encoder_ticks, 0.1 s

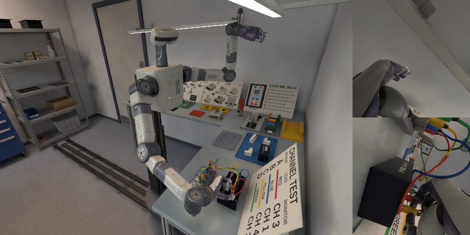R joints 28 26 -4 53 -75 80 8, 636 -259 85, 81 50 -30, -51 86 6, 2, tips 17 34 106, 19 57 108, 6 45 63, -10 43 56, -22 42 51. L joints 78 46 -6 107 77 -90 105, 508 245 722, 34 -93 -14, -92 -36 16, 96, tips 15 12 123, 21 -106 124, 4 -106 125, -13 -107 122, -28 -104 102. Torso joints 823. Base. Camera 763 -825 722, -55 72 -43, 81 58 -6
2362,2341,1999,2652,1190,2963,2136,2,17,34,106,19,57,108,6,45,63,-10,43,56,-22,42,51,2935,2567,1979,3269,2922,1026,3238,96,15,12,123,21,-106,124,4,-106,125,-13,-107,122,-28,-104,102,823,0,0,2048

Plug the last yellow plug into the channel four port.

2365,2340,1998,2643,1189,2964,2130,0,20,49,98,21,43,98,6,45,63,-10,42,56,-21,41,52,2936,2566,1977,3268,2920,1027,3238,96,15,12,123,21,-106,124,4,-106,125,-13,-107,122,-28,-104,102,822,0,0,2048
